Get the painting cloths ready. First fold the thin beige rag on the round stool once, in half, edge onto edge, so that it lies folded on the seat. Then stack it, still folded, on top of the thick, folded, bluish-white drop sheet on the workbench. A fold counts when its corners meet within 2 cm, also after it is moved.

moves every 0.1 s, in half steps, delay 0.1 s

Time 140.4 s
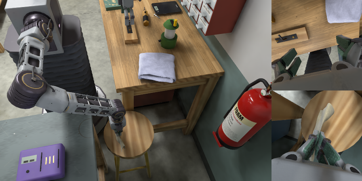C553 R475764378497600499595503531002e404640355 L486666506501600500521500402112e436623593

hold
R506506504498500505500
R517516508496500511500
R532526512492500517500
R543530515491500519500
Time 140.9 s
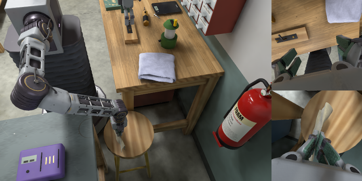C553 R477766378492600498595509531002e408649356 L486666506501600500521500402112e436623593

R550528521493500519500
R555522523493500514500
R559518523
R560518525499500503500
R558524521499500498500
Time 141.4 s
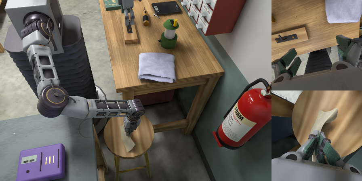C553 R494774384479598494593522531002e419671364 L486666506501600500521500402112e436623593

R556530520500500496500
R551538518501500493500
R546540518501500493500
R537536514501500493500
R525526510501500493500
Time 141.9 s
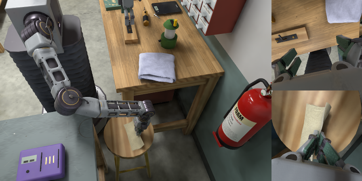C553 R506784388482598495593519531002e427683374 L486666506501600500521500402112e436623593

R511512506
hold
R498496501
R498496501
hold
hold
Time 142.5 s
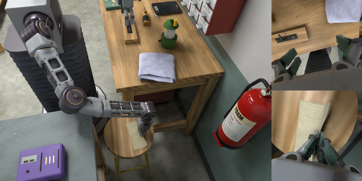C553 R509786389484599495594516531002e428685375 L486666506501600500521500402112e436623593

R501496502499500498518
R501498502
R502498504500500500539
hold
R501496502
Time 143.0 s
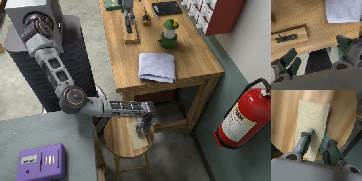C553 R510787389485599495594516531042e429685376 L486666506501600500521500402112e436623593

R500496500
hold
hold
hold
hold
hold
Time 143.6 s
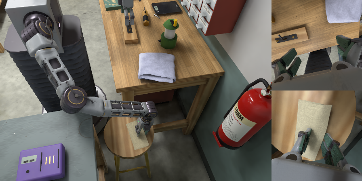C553 R510787389485599495594516531042e429685376 L486666506501600500521500402112e436623593

hold
hold
R498496519499500503500
R494494538496500506500
R488492559495498513500e527512529
R480490567493500519497e530514535
